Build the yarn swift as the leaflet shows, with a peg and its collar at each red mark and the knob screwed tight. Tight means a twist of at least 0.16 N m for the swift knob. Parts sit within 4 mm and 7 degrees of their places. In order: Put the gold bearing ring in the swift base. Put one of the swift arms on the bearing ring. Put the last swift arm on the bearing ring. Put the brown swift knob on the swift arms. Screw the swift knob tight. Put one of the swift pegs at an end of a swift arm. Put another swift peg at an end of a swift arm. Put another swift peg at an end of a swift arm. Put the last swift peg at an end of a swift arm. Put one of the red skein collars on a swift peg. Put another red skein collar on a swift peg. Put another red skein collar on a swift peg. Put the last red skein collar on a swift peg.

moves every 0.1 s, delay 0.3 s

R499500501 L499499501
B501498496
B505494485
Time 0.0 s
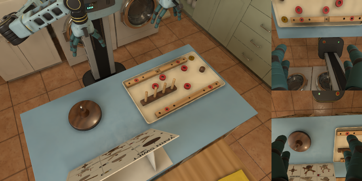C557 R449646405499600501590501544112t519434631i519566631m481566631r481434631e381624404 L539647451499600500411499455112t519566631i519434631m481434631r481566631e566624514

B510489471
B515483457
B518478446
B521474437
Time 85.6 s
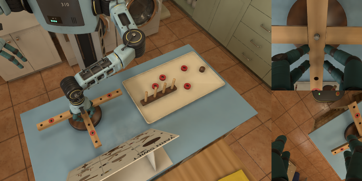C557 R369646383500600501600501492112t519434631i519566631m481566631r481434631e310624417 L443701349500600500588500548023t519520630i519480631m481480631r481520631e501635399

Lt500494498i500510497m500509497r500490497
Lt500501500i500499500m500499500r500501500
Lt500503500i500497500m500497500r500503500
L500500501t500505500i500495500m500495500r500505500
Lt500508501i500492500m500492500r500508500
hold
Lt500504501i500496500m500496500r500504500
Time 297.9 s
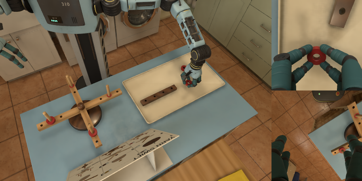C557 R370646383499600501600501492112t519434631i519566631m481566631r481434631e310624416 L576711403499600500433499574012t520513630i519485631m481486631r481514631e541626466

Li501517493m501519492r501481491
Li501517493m501519492r501481491
L498499501i501517493m501519492r501481491
L497496501i501517493m501519491r501481491
L495492501i501517492m501519491r501481491
L492486500i502517492m502519491r501481491
L489480500i502517493m502519492r502481491e499498509
L482475499i502517493m502518492r502481491e499498511
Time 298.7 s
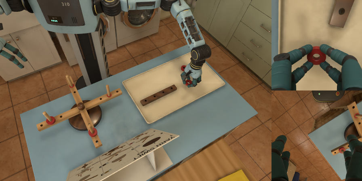C557 R370646383499600501600501492112t519434631i519566631m481566631r481434631e310624416 L575711403499600500433499574012t520513630i519485631m481485631r481514631e541626466

L474472499i502517493m502518492r502481491
L465472498i502517493m502519491r502481491
L457473497i502517493m502519491r502481491
L451476497i502517493m502519491r502481491
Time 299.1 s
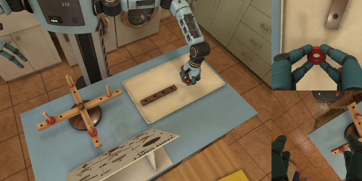C557 R370646383499600501600501492112t519434631i519566631m481566631r481434631e310624416 L571704403499600500433500574012t520513630i519485630m481486631r481514631e541625471

L445478497t498489496i502517493m502518492r502481491
L443480497i502517493m502518492r502481491
L442480497i502517493m502518492r502481491
L442481497i502517493m502519491r502481491e500503501
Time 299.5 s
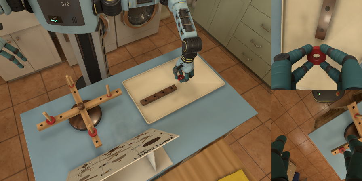C557 R370646383499600501600501492112t519434631i519566631m481566631r481434631e310624416 L560697402500600500433500574012t520513630i519485630m481486631r481514631e540623474

L441481497i502517493m502519491r502481491e501505497
L441481496i502517493m502519492r502481491e502505494
L441481495t498489495i502517493m502518492r502481491
L441480495i502517493m502518492r502481491
